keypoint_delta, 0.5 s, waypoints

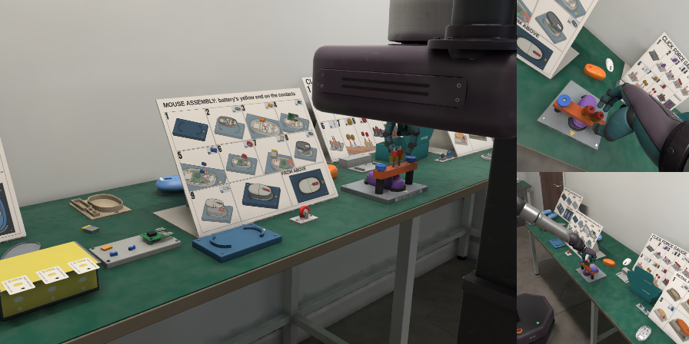R 367 267 1211, -1 100 0, -65 0 76, 31, tips 15 24 124, 24 70 125, 6 69 125, -10 40 64, -22 39 56. Base. Camera 1187, 0 27 96, 100 -1 0

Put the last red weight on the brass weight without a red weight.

R516443483503501496497501503t500499500i500500500m500500500r500500502l501500503 B500500500
